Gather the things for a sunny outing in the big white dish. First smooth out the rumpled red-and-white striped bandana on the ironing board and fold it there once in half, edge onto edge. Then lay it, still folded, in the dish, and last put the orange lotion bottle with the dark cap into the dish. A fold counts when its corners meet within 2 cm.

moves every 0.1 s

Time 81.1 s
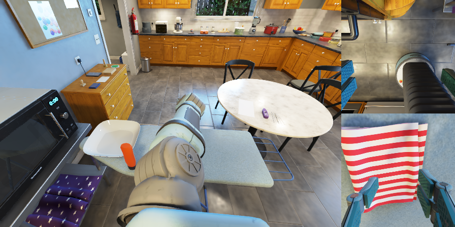C539 R525660396518598489589488543060e516573350 L363614186500600500508500600120e420575181

R464505481494501503494
R465508480495500503500
R468509480496500503500
R479506486
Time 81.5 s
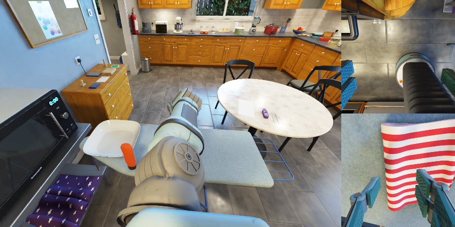C539 R511663388515597484590493543054e514570352 L363614186500600500508500600120e420575181

hold
R498500499499500501500
hold
hold
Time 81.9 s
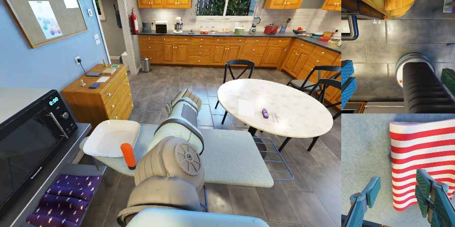C539 R510663388515597483590494543054e513570352 L363614186500600500508500600120e420575181

hold
R518502509503500502495
R536504518507500505490
R546504521509500505500
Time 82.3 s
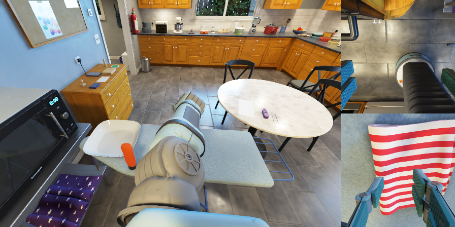C539 R520664392510599488590496543044e517572351 L363615186500600500508500600120e421575181

R547504520510500503497
R543503516510499502500
R537504512510499502500
R522507507508499503500
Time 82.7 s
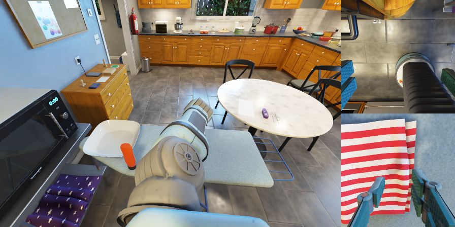C539 R535666398506600500590495543041e523576347 L363614186500600500508500600120e420575181

R509511502506500504500
R502513501506500505500
R501513500505500505490
R500509499
